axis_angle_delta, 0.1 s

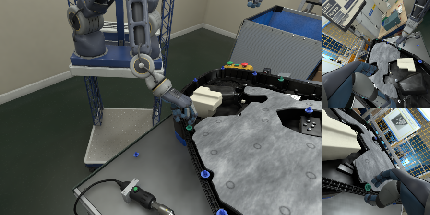R 675 260 1026, 25 24 -94, 42 85 33, 30, tips 13 18 104, 20 60 105, 5 60 105, -9 34 56. L 379 475 1329, 0 0 -100, -100 0 0, 81, tips 13 10 103, 18 -89 104, 3 -89 105, -11 -90 102. Camera 1108 115 1463, -74 11 -66, 7 99 9

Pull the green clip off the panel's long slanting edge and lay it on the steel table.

right position: 0.1 0.1 -0.2; rotation: 0.31 -0.13 0.94 0.7; gripper: 3.0; thumb: 0.0 0.0 0.0; index: 0.0 0.0 0.0; middle: 0.0 0.0 0.0; ring: 0.0 0.0 0.0
left position: 0.0 0.0 0.0; rotation: -0.45 -0.70 0.55 0.1
